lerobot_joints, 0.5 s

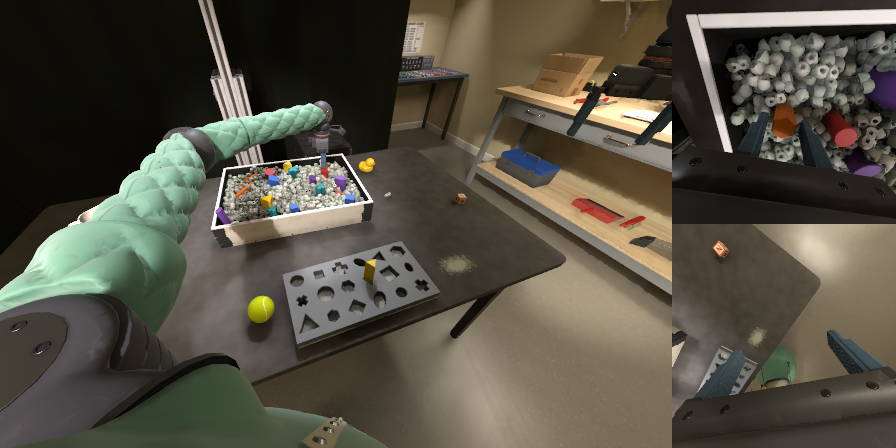R joints 91 45 -65 90 -89 115 -135, 834 -303 399, 0 0 -100, 0 -100 0, 110. L joints 85 45 -87 65 87 -87 -46, 971 471 104, 1 0 -100, -91 -42 0, 41. Torso joints 575. Base. Head 24 42. Camera 141 35 590, 67 30 -68, 41 -91 0
{"right_j1.pos": 91.4, "right_j2.pos": 44.6, "right_j3.pos": -65.4, "right_j4.pos": 89.8, "right_j5.pos": -89.5, "right_j6.pos": 115.3, "right_j7.pos": -134.6, "right_grip.pos": 100, "left_j1.pos": 85.2, "left_j2.pos": 45.4, "left_j3.pos": -87.2, "left_j4.pos": 64.9, "left_j5.pos": 87.0, "left_j6.pos": -87.1, "left_j7.pos": -45.7, "left_grip.pos": 38, "t1.pos": 575.3, "forward.pos": 0.0, "left.pos": 0.0, "turn_left.pos": 0.0, "pan.pos": 24.2, "tilt.pos": 42.2}

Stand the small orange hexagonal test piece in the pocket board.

{"right_j1.pos": 91.4, "right_j2.pos": 44.6, "right_j3.pos": -65.4, "right_j4.pos": 89.8, "right_j5.pos": -89.5, "right_j6.pos": 115.3, "right_j7.pos": -134.6, "right_grip.pos": 100, "left_j1.pos": 85.2, "left_j2.pos": 45.5, "left_j3.pos": -87.2, "left_j4.pos": 64.9, "left_j5.pos": 87.0, "left_j6.pos": -87.1, "left_j7.pos": -45.7, "left_grip.pos": 14, "t1.pos": 575.3, "forward.pos": 0.0, "left.pos": 0.0, "turn_left.pos": 0.0, "pan.pos": 24.2, "tilt.pos": 42.1}
